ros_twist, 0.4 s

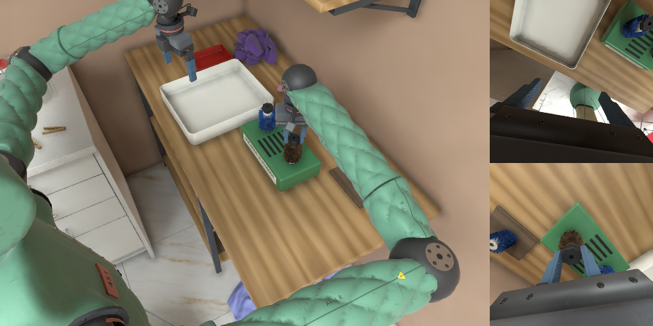R 767 62 163, 0 0 -100, -70 71 0, 35. L 631 393 313, 0 0 -100, 0 -100 0, 110. Camera 191 -406 974, 40 48 -78, 74 -67 -4

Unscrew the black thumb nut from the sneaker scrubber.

right_twist: {linear: {x: 0.002, y: 0.000, z: 0.001}, angular: {x: 0.00, y: 0.00, z: 0.02}}
right_gripper: {position: 0.031}
left_twist: {linear: {x: 0.000, y: 0.000, z: 0.000}, angular: {x: 0.00, y: 0.00, z: 0.00}}
left_gripper: {position: 0.110}
